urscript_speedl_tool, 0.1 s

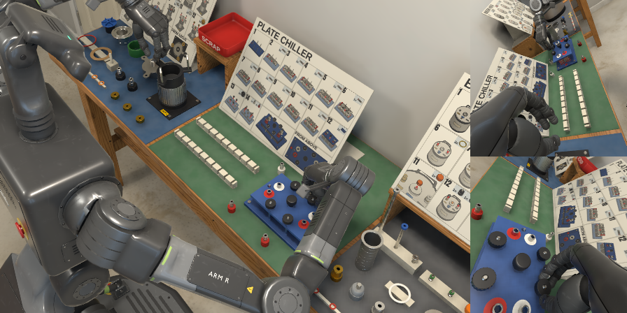R 195 1026 780, 0 100 0, -33 0 94, 13, tips 10 30 124, 25 60 126, 7 57 124, -10 43 56, -22 42 51. L -216 839 1111, 0 100 0, -87 0 49, 14, tips 15 -32 124, 24 -61 126, 6 -61 125, -10 -40 66, -21 -39 59. Base. Camera 1103, 0 75 67, 100 0 0

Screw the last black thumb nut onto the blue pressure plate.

speedl(in_tool([-0.004, 0.003, -0.003, 0.00, 0.00, 0.00]), a=5) # right
rq_move(254) # right
set_thumb([-0.072, -0.135, 0.045]) # right
set_index([0.017, 0.089, 0.030]) # right
set_middle([0.006, 0.050, 0.020]) # right
set_ring([0.000, 0.000, 0.000]) # right
set_little([0.000, 0.000, 0.000]) # right
speedl(in_tool([0.000, 0.000, 0.000, 0.00, 0.00, 0.00]), a=5) # left
rq_move(218) # left
set_thumb([0.000, 0.000, 0.000]) # left
set_index([0.000, 0.000, 0.000]) # left
set_middle([0.000, 0.000, 0.000]) # left
set_ring([0.000, 0.000, 0.000]) # left
set_little([0.000, 0.000, 0.000]) # left
set_base([0.000, 0.000, 0.00])
